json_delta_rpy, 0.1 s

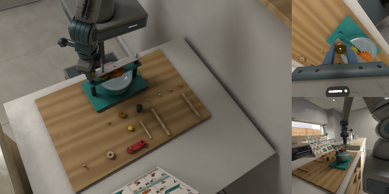R 407 -185 188, 0 0 -100, -76 65 0, 29. Base. Camera 927 -333 954, -38 33 -87, 50 86 11

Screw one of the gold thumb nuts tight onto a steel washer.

{"arm": {"rotation": {"roll": 0.0, "pitch": 0.0, "yaw": -0.5}, "grip": 0.00}}
